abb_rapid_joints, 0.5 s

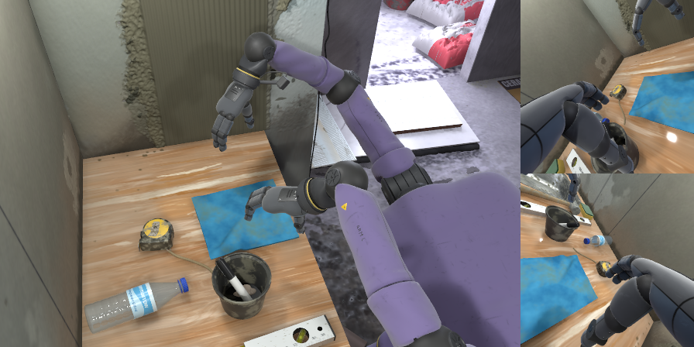R joints -8 107 61 88 119 -87 -15, 508 -441 184, 3 2 -100, 83 56 4, 83, tips 17 -11 104, 26 92 107, 7 92 107. L joints 147 -4 -83 80 90 -75 61, 489 -159 194, 12 -8 -99, -85 51 -14, 83, tips 17 11 104, 26 -92 107, 7 -92 107. Torso joints 144. Camera 668 429 933, -17 -69 -71, -97 24 0
T_ROB_R: MoveAbsJ [-7.8,106.9,61.1,88.0,118.6,-86.7,-15.3], vmax, fine, tool0;
T_ROB_R: g_MoveTo 82.6;
T_ROB_R: Set_thumb [17.0,-10.8,104.1];
T_ROB_R: Set_index [26.3,91.9,106.8];
T_ROB_R: Set_middle [7.2,91.9,106.8];
T_ROB_L: MoveAbsJ [147.0,-4.1,-82.7,80.5,90.0,-75.3,61.2], vmax, fine, tool0;
T_ROB_L: g_MoveTo 82.6;
T_ROB_L: Set_thumb [16.9,11.0,104.2];
T_ROB_L: Set_index [26.3,-92.0,106.8];
T_ROB_L: Set_middle [7.2,-92.0,106.8];
Set_torso [143.7];

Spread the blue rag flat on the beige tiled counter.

T_ROB_R: MoveAbsJ [-1.4,108.3,62.0,84.7,116.9,-96.1,-10.4], vmax, fine, tool0;
T_ROB_R: Set_thumb [17.0,-11.1,104.7];
T_ROB_R: Set_index [26.3,92.1,106.7];
T_ROB_R: Set_middle [7.2,92.1,106.8];
T_ROB_L: MoveAbsJ [152.7,1.4,-78.2,84.9,96.6,-87.9,67.9], vmax, fine, tool0;
T_ROB_L: Set_thumb [17.0,11.0,104.5];
T_ROB_L: Set_index [26.3,-91.5,106.7];
T_ROB_L: Set_middle [7.2,-91.5,106.7];
